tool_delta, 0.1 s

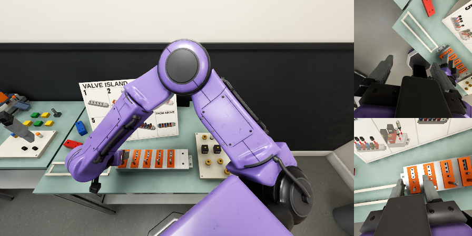R -234 518 254, 0 86 52, 100 0 1, 47. L -447 311 178, 0 100 0, 83 0 56, 94. Base. Head -34 49. Camera 607, 0 75 66, 100 0 0

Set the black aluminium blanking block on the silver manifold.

R519524488503489491499 L500500500 B500500500 E501500
